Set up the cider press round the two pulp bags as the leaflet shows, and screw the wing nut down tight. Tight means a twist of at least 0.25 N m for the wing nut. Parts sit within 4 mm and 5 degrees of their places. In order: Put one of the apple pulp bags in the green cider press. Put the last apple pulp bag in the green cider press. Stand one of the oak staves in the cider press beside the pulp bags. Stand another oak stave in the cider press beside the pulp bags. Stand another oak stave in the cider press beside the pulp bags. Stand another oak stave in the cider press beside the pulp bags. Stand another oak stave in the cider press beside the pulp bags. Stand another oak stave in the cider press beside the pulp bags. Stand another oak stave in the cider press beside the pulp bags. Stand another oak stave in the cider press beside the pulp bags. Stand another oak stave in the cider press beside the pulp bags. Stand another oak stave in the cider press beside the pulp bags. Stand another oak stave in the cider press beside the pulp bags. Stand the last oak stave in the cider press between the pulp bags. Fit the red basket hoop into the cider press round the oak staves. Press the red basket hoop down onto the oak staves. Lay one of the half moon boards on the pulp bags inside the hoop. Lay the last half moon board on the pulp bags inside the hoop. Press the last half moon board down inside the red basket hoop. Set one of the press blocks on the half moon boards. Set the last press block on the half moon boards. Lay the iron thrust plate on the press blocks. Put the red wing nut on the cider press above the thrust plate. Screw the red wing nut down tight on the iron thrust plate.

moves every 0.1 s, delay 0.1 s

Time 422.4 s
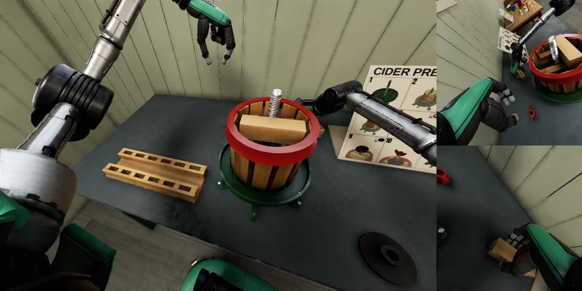C548 R574606361502600491495509600038t515519625i521572626m504572625r487573622l472575609e589553257 L498536367500600500400500498026t514478624i524438625m507438625r490458556l479459551e430532315

Rt500506499i500497499m500495500r500495500l500495500
Rt500501499m500495500r500495500l500495500
Rt501508498i499493498m500499499r500492500l500493500
Rt502520495i499487497m500497498r500498499
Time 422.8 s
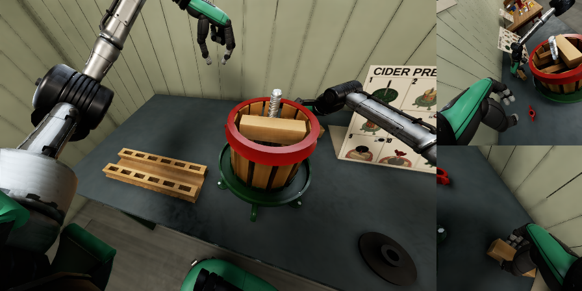C548 R574606361502600491495509600032t515521625i521568626m504568626r487568622l472568609e589553257 L498536367500600500400500498026t514478624i524438625m507438625r490458556l479459551e430532315

Rt502531491i499483496m501495498r501497499
Rt502532490i500483495m501494498r501496499
Rr501496499
R500498500i499481494
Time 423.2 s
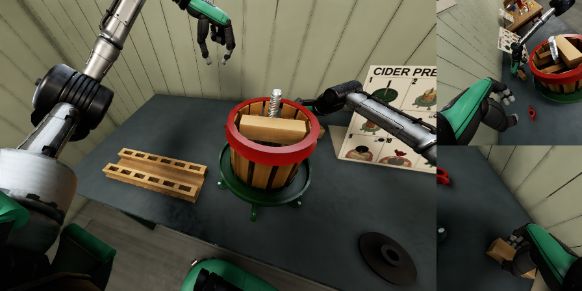C548 R574606361502600492495509600029t515524624i521567626m504567625r488567622l472563609e589553257 L498536367500600500400500498026t514478624i524438625m507438625r490458556l479459551e430532315

R500495500r500495498
R500490500
R500485500e502490501
R501480501
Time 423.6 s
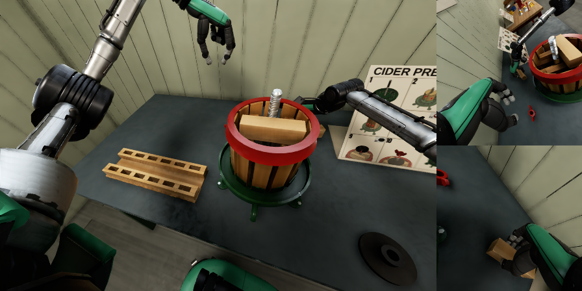C548 R574605360502600491495509600029t515524624i521567626m504567625r487566622l472563609e590552257 L498537367500600500400500498026t514478624i524438625m507438625r490458556l479459551e430532315

R501475502
R501480501
R500489501
R500497500
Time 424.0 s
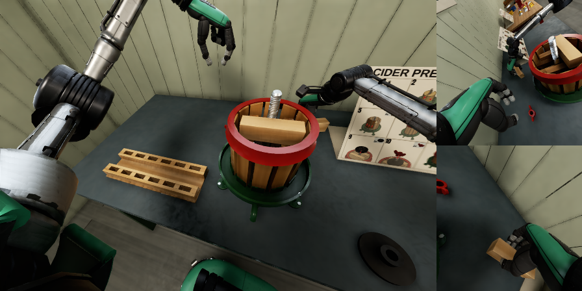C548 R574596361502600492495508600029t515524624i521567626m504567625r487566622l472563609e590548258 L498537367500600500400500498026t514478624i524438625m507438625r490458556l479459551e430532315

hold
hold
R500487500
R500475501
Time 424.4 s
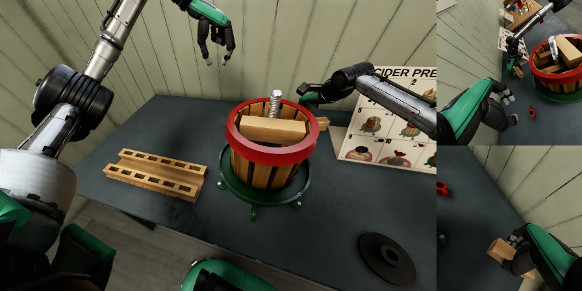C548 R574595361502600491496509600029t515524624i521567626m504567625r487566622l472563609e590547258 L498537367500600500400500498026t514478624i524438625m507438625r490458556l479459551e430532315

R499464501
R498459500
R497455501500500499500
R495456500
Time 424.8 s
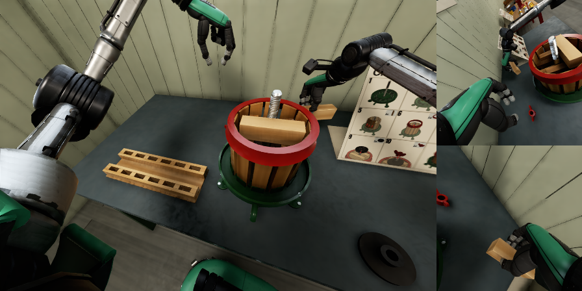C548 R574579362502600492496508600028t515524624i521567626m504567625r487566622l472563609e590542259 L498537367500600500400500498026t514478624i524438625m507438625r490458556l479459551e430532315

R490458498500501500500e498479503
R484461495500502500500t501529490
R479464492501503500500
R474465490501504500500
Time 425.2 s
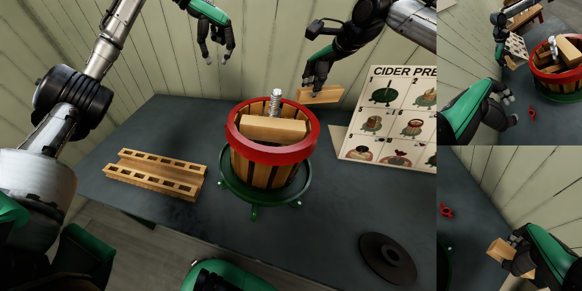C548 R569561361502600492498508600028t515524624i521567626m504567625r487566622l472563609e589533261 L498536367500600500400500498026t514478624i524438625m507438625r490458556l479459551e430532315

R473466489501504500500
R472466490501504500500
R472468490500505500500
R471471489500505500500e491482503
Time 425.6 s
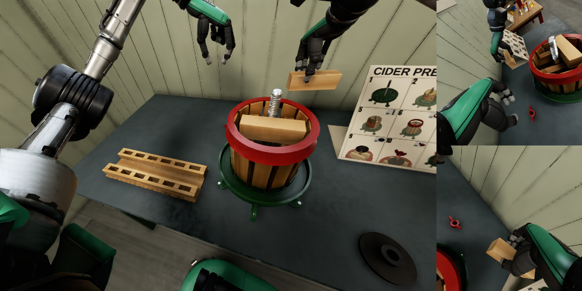C548 R557547356501600494504506600028t515524624i521567626m504567625r487566622l472563609e588527262 L498536367500600500400500498026t514478624i524438625m507438625r490458556l479459551e430532315

R470477486501505500500
R467485482500506500500
R465492478500508500500
R464498476500509500500
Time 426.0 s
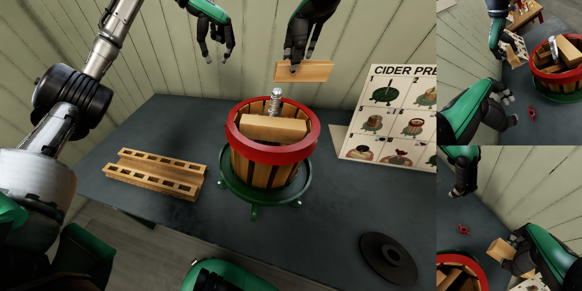C548 R543538350501600494514506599028t515524624i521567626m504567625r487566622l472563609e584521263 L498536367500600500400500498026t514478624i524438625m507438625r490458556l479459551e430532315

R464500477500508500500
R465500478499507500500t500529490
R472502479499506500500
R480504479500504500500e498492499
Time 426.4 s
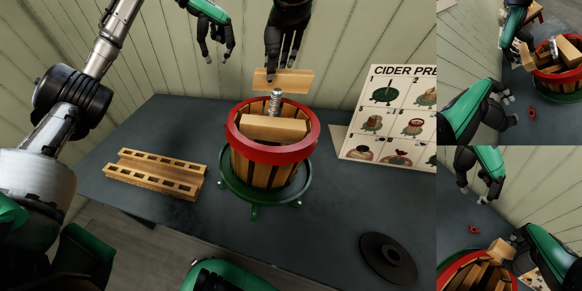C548 R527539340500600494525505597028t515524624i521567626m504567625r487566622l472563609e581520264 L498536367500600500400500498026t514478624i524438625m507438625r490458556l479459551e430532315

R488506477500502500500e506489494
R494507477
R497508482499500500500
R499505490
